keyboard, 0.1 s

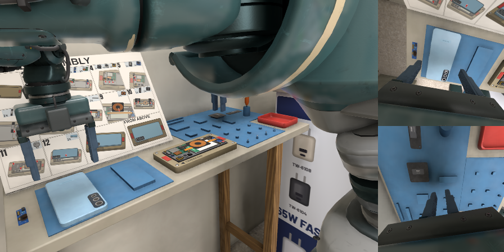R 93 213 837, 0 100 -1, 77 -1 -64, 21. L -244 197 414, 0 100 0, 80 0 61, 92. Base. Camera 271, -2 31 95, 100 6 0

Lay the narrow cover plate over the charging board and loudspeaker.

R> d3 w9 e4
